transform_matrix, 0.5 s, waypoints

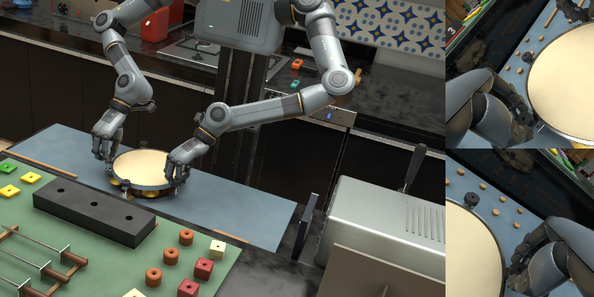R 502 -231 76, 2 0 -100, 97 -23 2, 17, tips 15 28 124, 25 60 125, 6 62 125, -13 42 58. L 520 2 76, 4 -1 -100, -82 57 -4, 17, tips 17 -28 124, 25 -64 126, 6 -58 124, -13 -40 63. Base. Camera 1590 373 815, -85 -20 -48, -30 94 14
right matrix: 0.230 0.973 0.023 0.502 0.973 -0.230 0.000 -0.231 0.005 0.023 -1.000 0.076; gripper: 0.017; thumb: 0.015 0.028 0.124; index: 0.025 0.060 0.125; middle: 0.006 0.062 0.125; ring: -0.013 0.042 0.058
left matrix: -0.565 -0.824 0.038 0.520 -0.825 0.565 -0.009 0.002 -0.014 -0.037 -0.999 0.076; gripper: 0.017; thumb: 0.017 -0.028 0.124; index: 0.025 -0.064 0.126; middle: 0.006 -0.058 0.124; ring: -0.013 -0.040 0.063
base: 0.000 0.000 0.000

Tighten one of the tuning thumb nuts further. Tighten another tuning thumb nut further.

right matrix: 0.270 0.963 0.024 0.502 0.963 -0.270 -0.002 -0.230 0.005 0.024 -1.000 0.075; gripper: 0.002; thumb: 0.018 0.036 0.123; index: 0.025 0.057 0.124; middle: 0.006 0.058 0.123
left matrix: -0.568 -0.822 0.035 0.518 -0.823 0.568 -0.011 0.001 -0.011 -0.035 -0.999 0.075; gripper: 0.003; thumb: 0.017 -0.033 0.123; index: 0.025 -0.059 0.125; middle: 0.006 -0.059 0.124; ring: -0.013 -0.040 0.064
